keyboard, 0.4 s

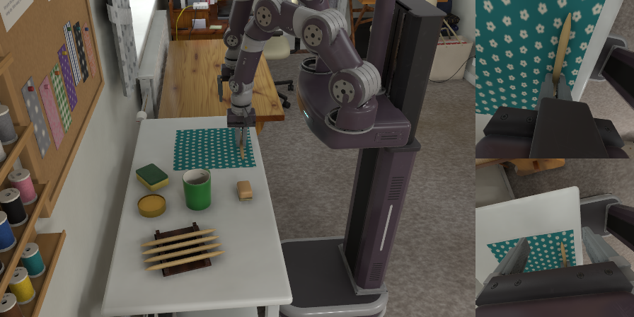R -15 723 1480, 1 100 0, 100 -1 7, 94. L 5 817 1319, -1 100 1, 100 1 6, 10. Base. Camera 833, 0 56 83, 100 1 0

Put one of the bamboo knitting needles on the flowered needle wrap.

L> f2 x10
